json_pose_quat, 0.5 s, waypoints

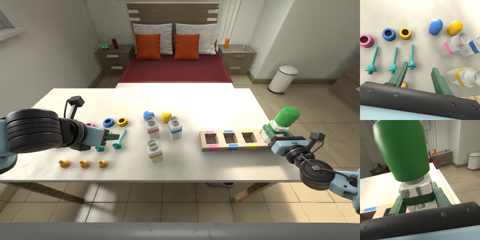R 529 -394 88, 98 3 -18, 3 -100 0, 51. L 457 258 137, 54 -12 -84, -24 -97 -2, 56. Base. Head 0 49. Camera 198 0 512, 66 0 -75, 0 -100 0
{"right": {"position": [0.529, -0.394, 0.088], "rotation": [0.012, -0.766, -0.011, -0.642], "gripper": 0.051}, "left": {"position": [0.457, 0.258, 0.137], "rotation": [0.025, 0.951, -0.118, 0.286], "gripper": 0.056}, "base": [0.000, 0.000, 0.000], "head": [0.001, 0.848]}

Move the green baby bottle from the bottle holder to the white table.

{"right": {"position": [0.519, -0.344, 0.108], "rotation": [0.017, -0.766, -0.017, -0.642], "gripper": 0.040}, "left": {"position": [0.457, 0.233, 0.172], "rotation": [0.035, 0.956, -0.197, 0.213], "gripper": 0.064}}
